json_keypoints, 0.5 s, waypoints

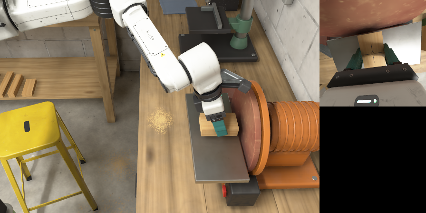R 147 -670 200, 0 -34 -94, -100 1 0, 60. Camera -388 -489 841, 68 -2 -73, -2 -100 0
{"arm": {"points": [146.8, -629.5, 312.6, 186.4, -670.8, 199.8, 106.7, -670.2, 199.8]}}

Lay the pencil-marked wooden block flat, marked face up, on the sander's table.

{"arm": {"points": [145.9, -629.2, 291.6, 180.6, -670.6, 178.9, 110.7, -670.2, 178.9]}}
